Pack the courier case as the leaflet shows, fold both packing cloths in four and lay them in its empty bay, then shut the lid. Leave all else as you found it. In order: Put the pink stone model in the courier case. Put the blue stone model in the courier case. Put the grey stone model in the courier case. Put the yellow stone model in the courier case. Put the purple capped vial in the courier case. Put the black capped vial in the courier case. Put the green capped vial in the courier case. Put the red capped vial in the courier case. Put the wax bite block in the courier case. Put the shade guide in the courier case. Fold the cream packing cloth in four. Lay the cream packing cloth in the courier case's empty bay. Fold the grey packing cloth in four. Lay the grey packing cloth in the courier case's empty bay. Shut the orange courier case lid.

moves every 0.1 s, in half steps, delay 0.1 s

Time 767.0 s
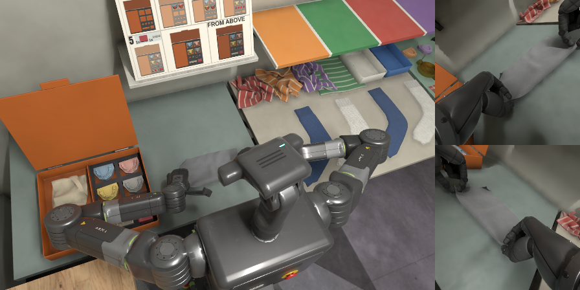C559 R542770384484598484433501574001t515535623i516558625m506544567r490542560l479541554e644712381 L489770366511599510512508401002t515466623i516442624m507456567r490458559l478459553e411716309

Rm500500503r500500502l500500502 Lm500500502r500501504
Rm500500501 Lm500500504l500500502
Rr500500502
Rm500500501r500500501l500500501
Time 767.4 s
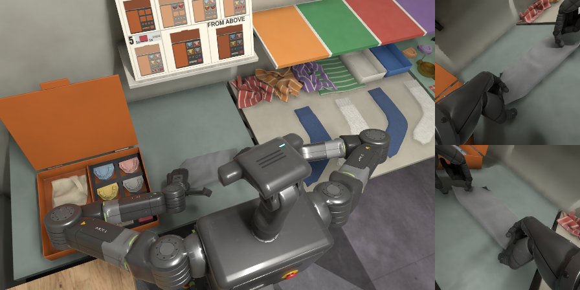C559 R542770384484598484433501574027t515518624i515576626m506543574r490541564l478540558e644712381 L489771366511599510512508401027t515483624i515424625m507456572r490460565l479461559e411716309

Rr500499501
hold
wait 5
R500488502498498500500 L500488502496506502500
R502478502 L500478504492512503500
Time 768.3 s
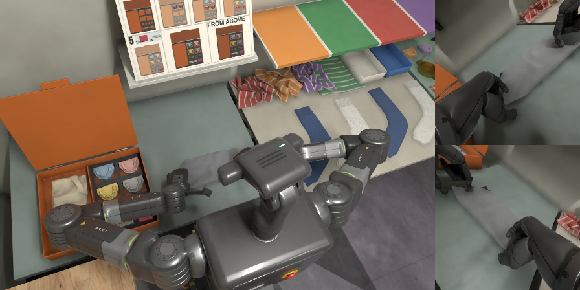C559 R542770384484598484433501574028t515517624i515576626m506543574r490540566l478540559e644712381 L489770365511599509511508401028t515483624i515424625m507456574r490460566l478461560e411716309

R504474504496500498500e504478504 L498472506490514503500
R502474504e499476508 L498472504488512503500
R500474506496500498500e500482506 L500472506490514501500
R502476504494500498500 L502474506492516501500
